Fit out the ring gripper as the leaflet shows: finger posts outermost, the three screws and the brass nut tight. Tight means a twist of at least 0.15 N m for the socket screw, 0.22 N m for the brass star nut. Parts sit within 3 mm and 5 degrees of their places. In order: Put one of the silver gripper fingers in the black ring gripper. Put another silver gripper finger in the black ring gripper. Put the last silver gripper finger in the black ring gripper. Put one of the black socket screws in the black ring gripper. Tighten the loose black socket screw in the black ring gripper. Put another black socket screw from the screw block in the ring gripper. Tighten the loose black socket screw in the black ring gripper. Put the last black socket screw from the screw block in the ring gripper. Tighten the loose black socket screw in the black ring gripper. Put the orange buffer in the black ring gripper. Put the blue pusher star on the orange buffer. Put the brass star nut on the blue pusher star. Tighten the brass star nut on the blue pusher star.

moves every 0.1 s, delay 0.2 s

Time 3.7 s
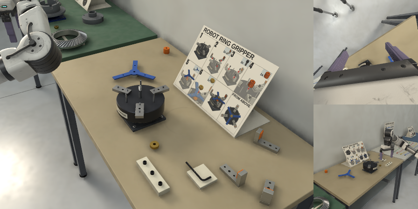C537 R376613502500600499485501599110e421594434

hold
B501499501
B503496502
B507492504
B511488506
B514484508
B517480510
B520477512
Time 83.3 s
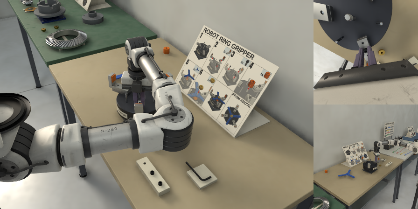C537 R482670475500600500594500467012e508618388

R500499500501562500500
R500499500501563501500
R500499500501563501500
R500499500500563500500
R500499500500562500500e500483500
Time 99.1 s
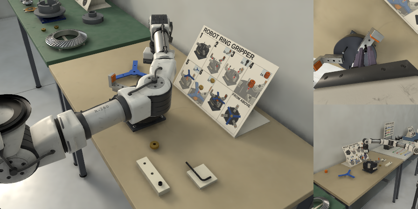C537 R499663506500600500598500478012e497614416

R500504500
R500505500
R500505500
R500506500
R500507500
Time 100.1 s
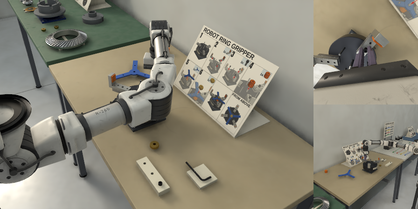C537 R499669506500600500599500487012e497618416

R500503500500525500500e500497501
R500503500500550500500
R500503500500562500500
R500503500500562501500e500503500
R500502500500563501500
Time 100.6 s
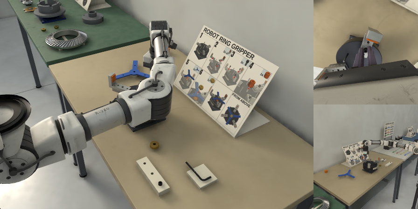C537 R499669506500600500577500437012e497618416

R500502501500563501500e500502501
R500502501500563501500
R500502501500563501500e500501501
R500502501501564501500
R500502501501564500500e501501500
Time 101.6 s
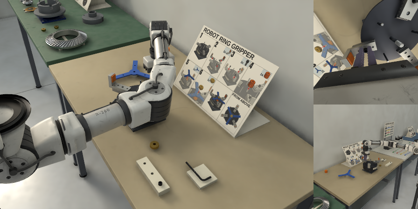C537 R499669506500600500402500478012e497619416

R501502501500564501500
R501502501501564500500e501502499
R501502501501563500500
R501502500501563500500
R501502500500563501500e500503500
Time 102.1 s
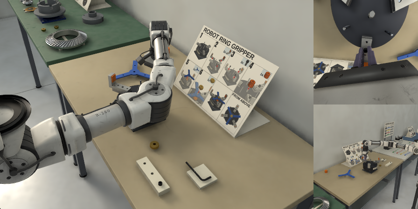C537 R499669506500600500438500578012e497620416

R501502500501564501500
R501502500501564500500
R501502500500563500500e500502499
R501502500500563501500
R501502500500563500500
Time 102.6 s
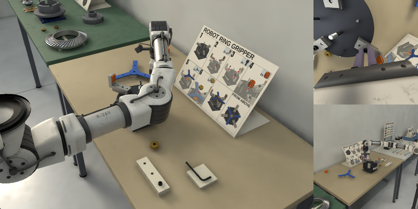C537 R499669506500600500534500594012e497622416

R501502500500559500514e499503500
R501502500500538500510
hold
R500501499500503500500
hold
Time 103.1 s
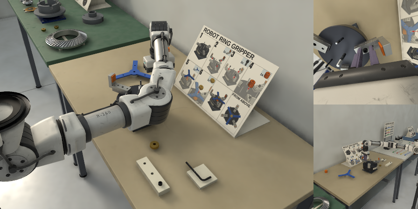C537 R499670506500600500594500533023e496623416

hold
hold
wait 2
R500497501500475500500
R500497501500450500500
R500499501500438500500e500495500
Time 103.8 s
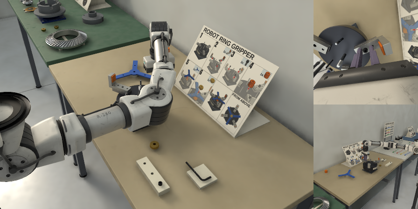C537 R499670506500600500595500532022e497622416

R500501500500438499500
R500500500500438499500e501496498
R499500500499437500500
R500500500499437500500e499496500
R500500500500437499500
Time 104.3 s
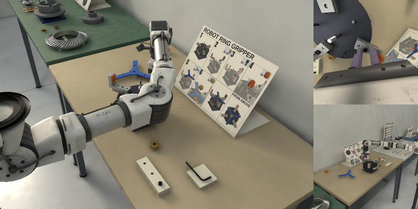C537 R499669506500600500512500599022e497621416

R500500500500438499500e501496497
R500500500500438500500
R501500500499438500500e499496500
R500501500499437499500
R500500500500437499500
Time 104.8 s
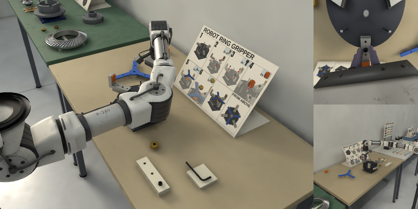C537 R499669506500600500416500554022e497619416

R499500500500437500500e501497499
R500500500500438500500
R501500500500438499500
R500500500500438499500e500498500
R500500500500437499500
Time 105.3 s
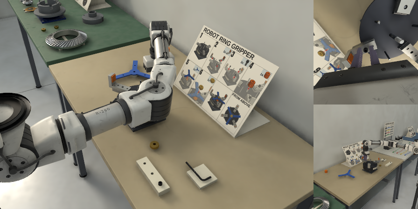C537 R499669506500600500415500447022e497619416

R500500500500437499500e501497500
R500501500499437499500
R500500500499438499500e500497501
R500500500500438500500
R500500500500438500500e501497499
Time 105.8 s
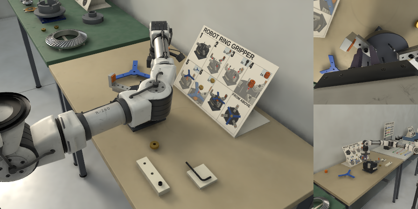C537 R499669506500600500511500401022e497617416

R500500500500437500500
R500500500500437499500
R500501500500441499478e500500501
R500500500500462500500
hold
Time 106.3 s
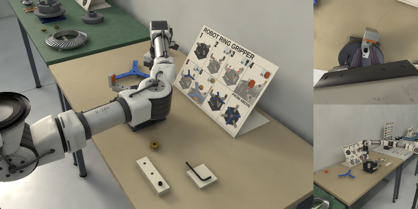C537 R499669506500600500594500466022e497617416

R500499500500498500500
hold
hold
hold
hold
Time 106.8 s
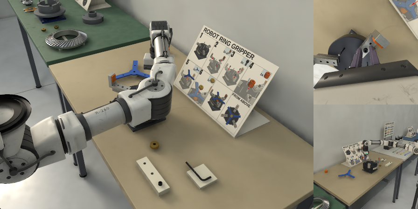C537 R499669506500600500599500488022e497617416

R500500500500504500500
R500500500500525500500
R500500500500548500500e500499500
R500500500500560501500
R500500500500562501500e500499500
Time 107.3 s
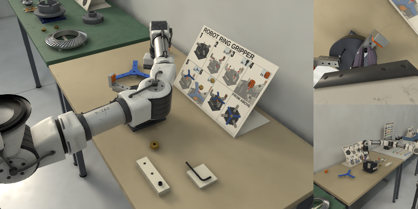C537 R499669506500600500594500465012e497617416

R500500500500562501500
R500500500500562500500
R500500500500563500500e500501499
R500500500501563500500
R500500500501562500500e500500499
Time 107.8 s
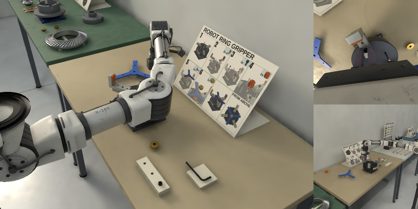C537 R499669506500600500522500402012e497618416

R500500501501562501500
R500500501501563501500e500500500
R500500501501563501500
R500500501500563501500
R500500501500562501500e500500501
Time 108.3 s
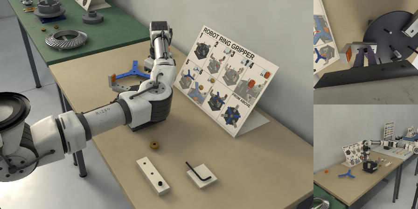C537 R499669506500600500421500438012e497618416

R500500501501562500500
R501500501501563500500
R501499501501563500500e500502500
R501499501501563500500
R501499501501562500500e499501500
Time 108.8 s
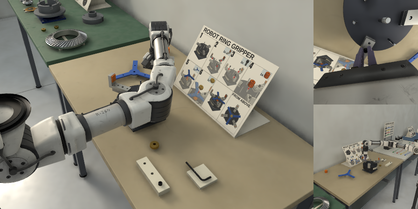C537 R499669506500600500410500544012e497619416

R501499501501562501500
R501499501501563500500e500501499
R501499501501563500500
R501499500501563500500
R501499500501563500500e500503500
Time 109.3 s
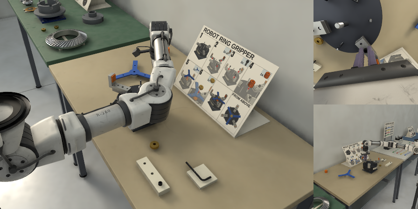C537 R499669506500600499512500599012e497621416

R501499500501563500500
R501499500500558500514e500500499
R501499500500537500510
hold
hold
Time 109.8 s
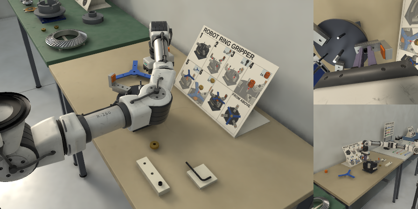C537 R499669506500600500592500538012e496622416

hold
hold
hold
hold
hold
hold
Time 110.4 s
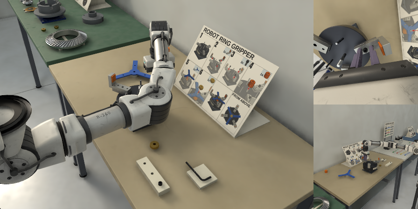C537 R499669506500600500594500534022e497622416

R499502500
hold
R500502500
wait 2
R500502499500475500500
R500502499500450500500e501500499
R500501500500439500500
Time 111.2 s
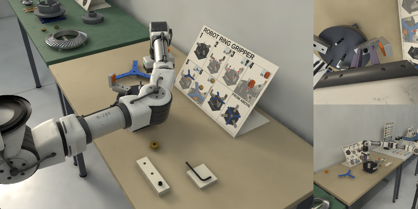C537 R499670506500600500593500536022e497623416

R501501500500438499500e501496499
R501501500500438499500
R502501499500437499500e501497500
R501501500500437500500
R501501500500437499500e501496500
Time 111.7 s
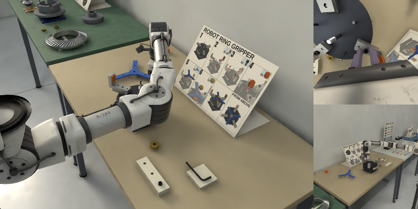C537 R499670506500600500511500599022e497621416

R500501500500438499500
R501501500499438499500
R501501500499437500500e500497500
R500501500500437500500
R500501500500438499500e501497499
